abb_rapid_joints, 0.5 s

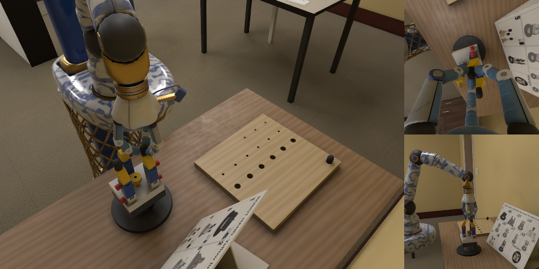R joints 26 13 10 106 -4 60 33, 452 -131 223, 0 -2 -100, 67 -74 2, 15, tips 0 -15 145, 13 7 145, -14 8 145. Torso joints 570. Base. Camera 873 -322 704, -54 45 -71, 66 75 -2
MoveAbsJ [26.4,13.1,9.9,106.4,-4.0,60.1,33.3], vmax, fine, tool0;
g_MoveTo 15.3;
Set_thumb [0.0,-15.3,145.2];
Set_index [13.4,7.4,144.9];
Set_middle [-14.1,8.1,145.4];
Set_torso [570.5];
Set_base [0.0,0.0,0.0];

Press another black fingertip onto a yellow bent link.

MoveAbsJ [26.4,12.9,9.9,106.1,-3.9,60.6,33.3], vmax, fine, tool0;
g_MoveTo 30.1;
Set_thumb [0.0,-23.4,146.2];
Set_index [20.2,11.0,145.4];
Set_middle [-19.8,11.7,145.9];
Set_base [0.0,-0.1,0.0];
